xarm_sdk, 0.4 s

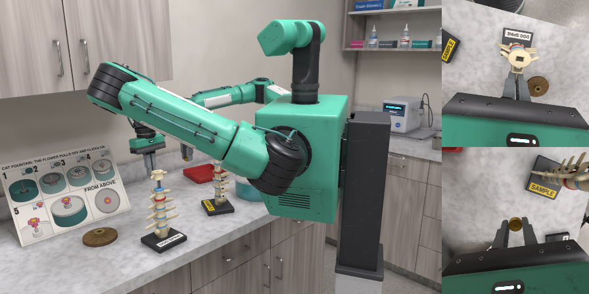R 567 -269 212, 0 0 -100, -92 39 0, 25. L 554 20 250, -9 4 -100, 41 91 0, 4. Base. Camera -117 1036 679, 36 -89 -28, -93 -37 -3
right.set_servo_cartesian([566.8, -268.7, 211.7, 179.9, 0.2, -112.9])
right.set_gripper_position(193)
left.set_servo_cartesian([553.8, 19.7, 250.2, -179.8, -5.4, 155.7])
left.set_gripper_position(32)
base.move(0.0, 0.0, 0.0)

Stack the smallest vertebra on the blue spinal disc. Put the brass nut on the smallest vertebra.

right.set_servo_cartesian([566.7, -268.8, 211.9, 180.0, 0.1, -112.9])
right.set_gripper_position(0)
left.set_servo_cartesian([554.3, 19.7, 245.1, -179.7, -5.4, 155.7])
left.set_gripper_position(0)
base.move(0.0, -0.1, 0.0)
